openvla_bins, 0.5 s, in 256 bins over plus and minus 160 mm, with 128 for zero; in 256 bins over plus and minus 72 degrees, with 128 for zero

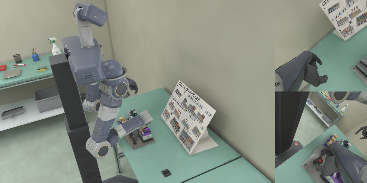R -21 291 1414, 10 87 49, -60 -34 72, 14, tips 17 27 124, 15 68 125, 7 45 69, -10 41 62, -22 40 56. L -40 13 1716, 10 87 49, -95 23 -22, 24, tips 15 -19 124, 15 -73 125, 7 -43 74, -10 -40 66, -21 -39 59. Base. Camera 986, -9 -87 -49

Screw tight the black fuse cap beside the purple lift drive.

128 128 128 128 128 128 10 113 135 128 141 120 128 128 128 128 128 128 128 128 128 128 128 128 128 128 128 128 64 128 128 128 128 128 128 128 128 128 128 128 128 128 128 128 128 128 128
